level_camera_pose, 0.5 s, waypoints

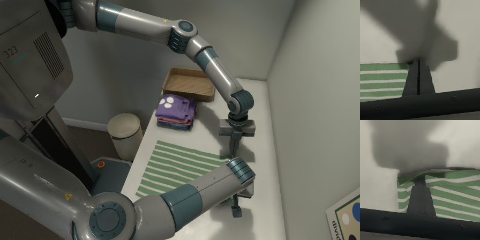R 159 756 305, 4 98 17, -98 1 20, 0. L 216 738 484, 6 99 -13, 99 -7 -11, 2. Base. Camera 772, -1 74 67, 100 1 0
R540689326504598517402501520000 L554685371506599487599493489002 B500500500

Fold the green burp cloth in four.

R539690316504599517402500520000 L554685371506599488599493489000
